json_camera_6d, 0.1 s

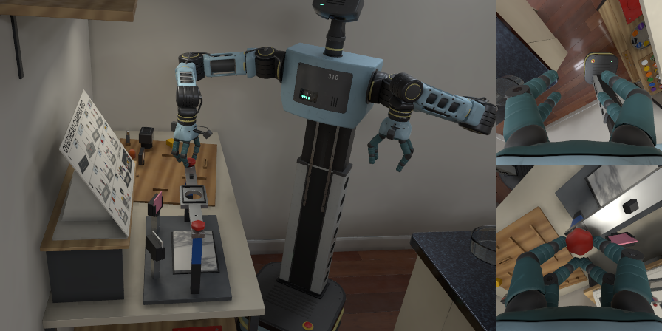R -209 -20 1572, -9 88 46, -40 39 -83, 31, tips 18 -23 130, 19 24 131, -19 6 130, -19 -4 131. L 401 -13 1360, -9 88 46, -89 -28 37, 60, tips 19 38 131, 19 -38 131, -19 -37 131, -19 38 131. Base. Camera 978, 9 -88 -46
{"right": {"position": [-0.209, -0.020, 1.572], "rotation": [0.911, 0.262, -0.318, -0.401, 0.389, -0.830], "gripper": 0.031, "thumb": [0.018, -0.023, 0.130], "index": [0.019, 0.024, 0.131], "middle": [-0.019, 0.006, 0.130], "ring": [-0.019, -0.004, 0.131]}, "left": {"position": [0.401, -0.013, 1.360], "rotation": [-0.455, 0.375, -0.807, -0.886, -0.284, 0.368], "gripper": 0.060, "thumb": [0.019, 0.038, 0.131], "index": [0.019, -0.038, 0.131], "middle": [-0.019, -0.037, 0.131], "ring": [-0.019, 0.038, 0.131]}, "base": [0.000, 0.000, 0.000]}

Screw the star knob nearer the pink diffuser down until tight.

{"right": {"position": [-0.207, -0.023, 1.574], "rotation": [0.808, 0.337, -0.483, -0.582, 0.328, -0.745], "gripper": 0.016, "thumb": [0.019, -0.005, 0.124], "index": [0.019, -0.005, 0.119], "middle": [-0.019, -0.020, 0.113], "ring": [-0.019, 0.022, 0.113]}, "left": {"position": [0.401, -0.013, 1.360], "rotation": [-0.455, 0.375, -0.808, -0.886, -0.284, 0.367], "gripper": 0.060, "thumb": [0.019, 0.039, 0.131], "index": [0.019, -0.037, 0.131], "middle": [-0.019, -0.038, 0.131], "ring": [-0.019, 0.038, 0.131]}, "base": [0.000, 0.000, 0.000]}
